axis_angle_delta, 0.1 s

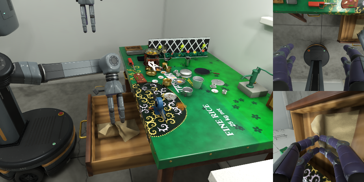R 622 -502 709, 2 -59 -80, -2 80 -59, 0, tips 22 -6 177, 22 12 177, -22 9 177, -22 -5 177. L 533 -34 1020, 0 0 -100, 0 -100 0, 151, tips 22 88 176, 22 -88 176, -22 -88 176, -22 88 176. Camera 585 -1127 1268, 17 82 -54, 98 -20 0

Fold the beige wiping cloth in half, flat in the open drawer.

right position: 0.0 2.2 -0.8; rotation: -1.00 -0.02 -0.01 9.2; thumb: 0.0 0.8 -0.4; index: 0.0 -1.2 -0.4; middle: 0.0 -1.1 -0.5; ring: 0.0 1.2 -0.5
left position: 0.0 0.0 0.0
